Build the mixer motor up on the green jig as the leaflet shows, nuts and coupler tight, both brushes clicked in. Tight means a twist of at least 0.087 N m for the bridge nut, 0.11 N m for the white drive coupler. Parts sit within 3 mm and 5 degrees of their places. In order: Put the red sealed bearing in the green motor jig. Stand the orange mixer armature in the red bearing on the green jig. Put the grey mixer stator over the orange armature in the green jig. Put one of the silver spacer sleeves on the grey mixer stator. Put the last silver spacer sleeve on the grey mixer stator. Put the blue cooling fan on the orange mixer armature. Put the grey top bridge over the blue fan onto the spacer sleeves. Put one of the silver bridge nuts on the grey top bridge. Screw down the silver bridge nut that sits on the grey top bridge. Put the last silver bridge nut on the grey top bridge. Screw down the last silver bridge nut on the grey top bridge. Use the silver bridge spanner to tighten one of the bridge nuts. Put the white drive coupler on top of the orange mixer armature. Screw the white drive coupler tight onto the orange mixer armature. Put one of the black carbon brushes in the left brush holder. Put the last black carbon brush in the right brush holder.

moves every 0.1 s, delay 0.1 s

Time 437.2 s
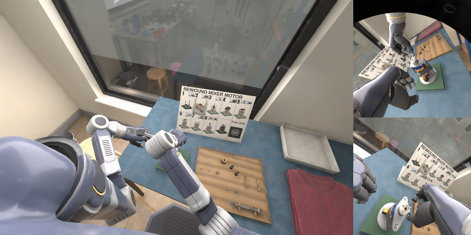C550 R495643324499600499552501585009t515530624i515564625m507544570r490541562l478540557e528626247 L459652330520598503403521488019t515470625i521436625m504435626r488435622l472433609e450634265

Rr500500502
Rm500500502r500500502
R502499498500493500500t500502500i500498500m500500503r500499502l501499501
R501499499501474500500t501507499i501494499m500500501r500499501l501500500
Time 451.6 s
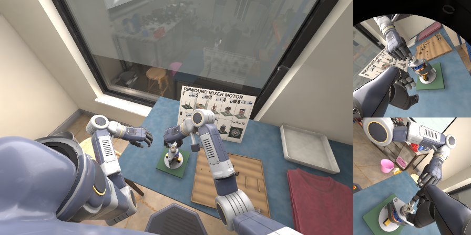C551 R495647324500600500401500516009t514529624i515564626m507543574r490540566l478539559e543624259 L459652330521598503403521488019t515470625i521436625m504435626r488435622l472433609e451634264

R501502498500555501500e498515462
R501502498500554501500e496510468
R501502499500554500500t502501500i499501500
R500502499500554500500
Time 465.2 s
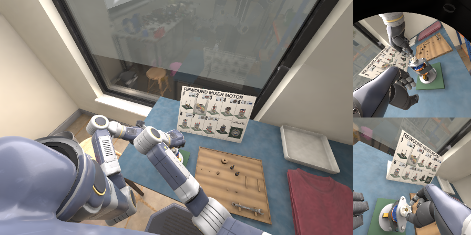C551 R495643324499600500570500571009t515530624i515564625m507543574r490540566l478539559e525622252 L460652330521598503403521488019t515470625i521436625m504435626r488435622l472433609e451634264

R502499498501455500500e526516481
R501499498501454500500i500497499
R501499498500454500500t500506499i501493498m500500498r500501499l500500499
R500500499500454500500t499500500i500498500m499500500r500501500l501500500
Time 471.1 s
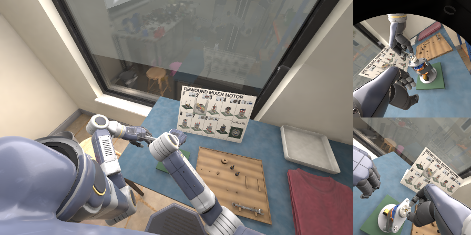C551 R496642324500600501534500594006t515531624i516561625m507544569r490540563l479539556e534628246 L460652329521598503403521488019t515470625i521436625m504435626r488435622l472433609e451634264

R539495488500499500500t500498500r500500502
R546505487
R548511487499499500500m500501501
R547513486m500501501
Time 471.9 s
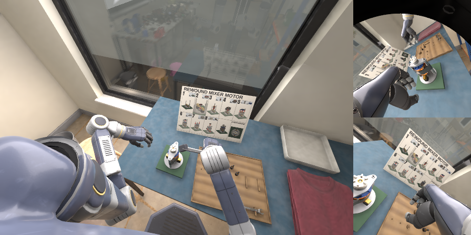C551 R534647313500600499532501595011t515528624i515566626m506543574r490540566l478539560e550634227 L459652330521598503403521488019t515470625i521436625m504435626r488435622l472433609e451634264

R546516487500499500500
R547517486
R546518486500499500500
R545518488
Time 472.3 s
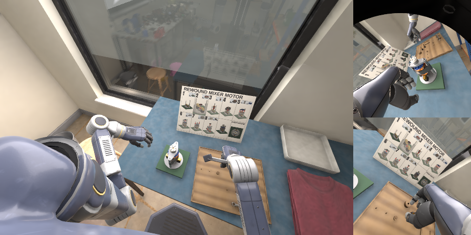C551 R555655307500600498531502595012t515528624i515566626m506544574r490540566l478539560e553633213 L459652330521598503403521488019t515470625i521436625m504435626r488435622l472433609e451634264

R543518489499499499500
R539517490
R532516492
R526516492
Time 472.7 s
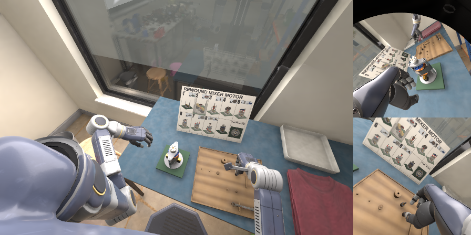C551 R573663303500600497529503596012t515528624i515566626m506544574r490540566l478539560e551632206 L459652330520598503403521488019t515470625i521436625m504435626r488435622l472433609e451634265

R517515494500499500500
R509515496
R504513497
R502509498
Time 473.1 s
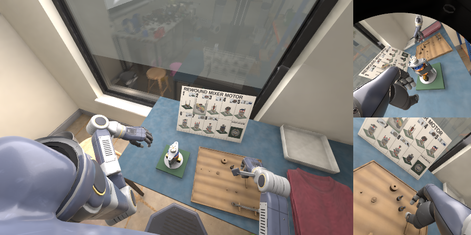C551 R580670301500600497528503596012t515528624i515566626m506544574r490540566l478539560e550632205 L459652330520598503403521488019t515470625i521436625m504435626r488435622l472433609e451634265

hold
R500501499
hold
hold
hold
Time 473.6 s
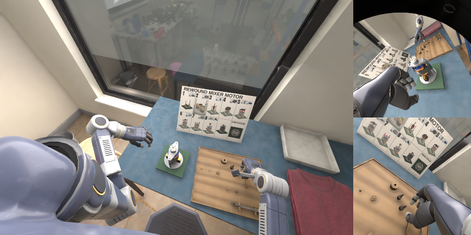C551 R580672301500600497528503596012t515528624i515566626m506544574r490540566l478539560e550632204 L459652330520598503403521488019t515470625i521436625m504435626r488435622l472433609e451634264

hold
R499500500
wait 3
R499505503502500500500
R498510506503500500500
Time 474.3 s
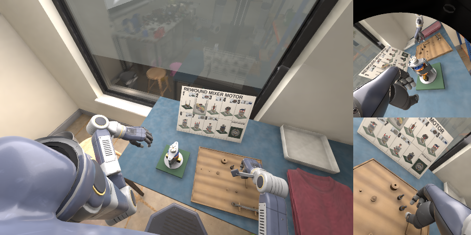C551 R580672301500600497528503596012t515528624i515566626m506544574r490540566l478539560e550632204 L459652330520598503403521488019t515470625i521436625m504435626r488435622l472433609e451634264

R498512504
R499511501501500500500
R500508499
R500506498
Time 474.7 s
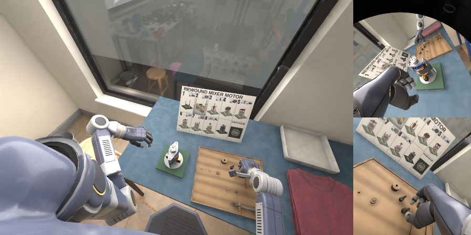C551 R579677303500600500528500596012t515528624i515566626m506544574r490540566l478539560e550632204 L459652330520598503403521488019t515470625i521436625m504435626r488435622l472433609e451634264

R500503499
hold
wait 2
Lt500505501i500494502m500504497r500501499
Lt499517502i498480503m501515485r501512492l501506498
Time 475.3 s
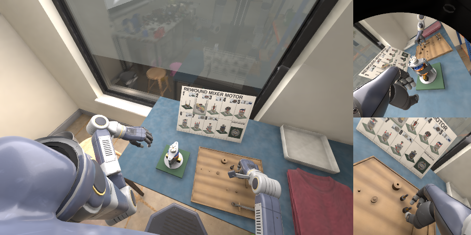C551 R579678303500600500528500596012t515528624i515566626m506544574r490540566l478539560e550631204 L459652330520598503403521488019t515470625i521436625m504435626r488435622l472433609e451634264

Lt500530501i496467500m501521468r502523476l505520488
Lt500534498i495466497m501514460r502525455l508529468
Lt501527496i496477495m501506465r502512456l505522458
Lm501500481r501502471l501508467
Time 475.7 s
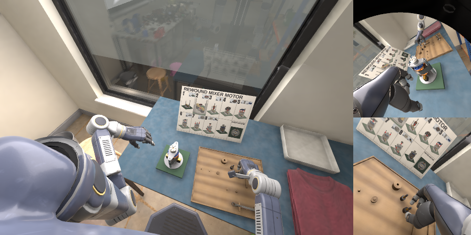C551 R579678303500600500528500596012t515528624i515566626m506544574r490540566l478539560e550631204 L459652330520598503403521488051t515497626i518405627m505456595r489458597l477453597e451634264

Lm501501492r500499491l499499483
Lr500500498l500500495
Lt500501500m500500498r500500497l501500495
Lm500500499
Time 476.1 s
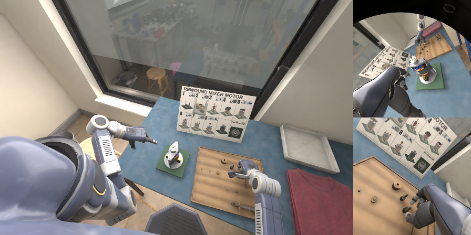C551 R579678303500600500528500596012t515528624i515566626m506544574r490540566l478539560e550631204 L459652330520598503403521488071t515512623i515395623m506457575r490461569l478461563e451634264

Lr500500498l500500498
Ll500500499
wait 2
Rt500504501i501493500 Lt500488501i500515502
Lt500483501i500519502
Rt500504500i501493499 Li500517502
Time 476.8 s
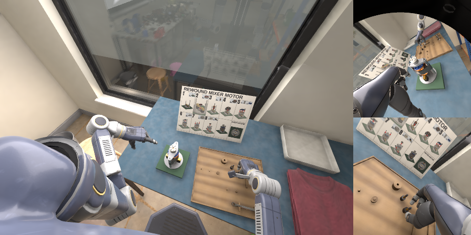C551 R579678303500600500528500596011t515529624i515565626m506544574r490540566l478539560e550631204 L459652330520598503403521488068t515510623i515397624m506457574r490460566l479461559e451634264

Rt500506500i500493500 Lt500487500i500513500
Rt500506500i500494500 Lt500486500i500512500
Rt500505500i500495500 Lt500485500i500511500
Rt500506499i501494499 Lt500488500i500512500
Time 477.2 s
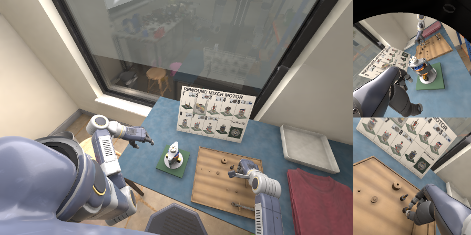C551 R579678303500600500528500596000t515535625i516556626m506544574r490540566l478539560e550631204 L459652330520598503403521488038t515491624i515419625m506457574r490460566l479461559e451634264

Rt500504499 Lt500491500i500505500
Rt501508497i502491497m500500498r500500498l501500498 Lt500498500i500505500
Rt501511496i502488495m500500497r500500497 Lt500498500
Rm500500497l501500497 Lt500502500i500501500
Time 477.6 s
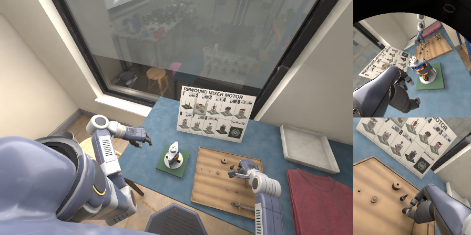C551 R579678303500600500528500596000t515537625i516554626m506544574r490540566l479539559e550631204 L459652330520598503403521488021t515478624i516428626m506457574r490460566l479461559e451634264

Rt501512496m500500497r500500497l501500497 Lt500496499i500505499m500500499r500499499
Rt501508498i501492498m500500497r500500497 Lt500498500i500501500m499500500r500499500
Rt501506499i501495499m500500497r500500497l500500498 Lt500497500i500503500m500499500
Rm500500497l500501498 Lt500494499i500506499m500500498r500500498l500499498
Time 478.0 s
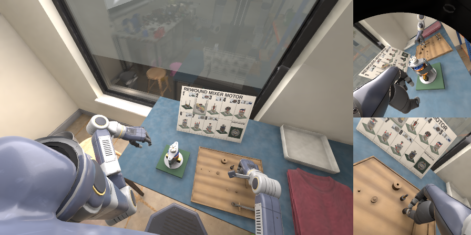C551 R579678303500600500528500596000t515537624i516554626m506544570r490540562l479539556e550631204 L459652330520598503403521488017t515477624i516432625m506457574r490460566l479461559e451634264

Ri501493498r500501498 Lt500499500i500499500m500500501r499500500l500499500
R500498499 L502499500499499500500m500500501l500500501
R500495499 L505497503497496500500i499496501r500500501
R500491500 L509495506494493500500
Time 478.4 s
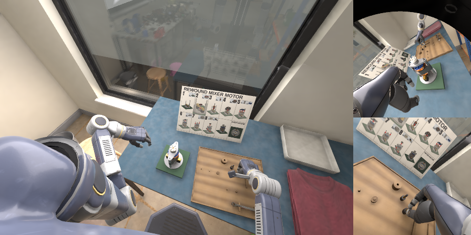C551 R579678303500600500528500596000t515537625i516554626m506544567r490541560l479540554e550631204 L460652330520598502403521487015t515474624i516432625m506457574r490460565l479461559e451634265

R500488500501500501500 L512494509492491500500
R499485500501500504500 L514494512491489500500
R496481501501500506500 L517494513489488499500
R492475505502501508500 L518493514488487498500t500501500
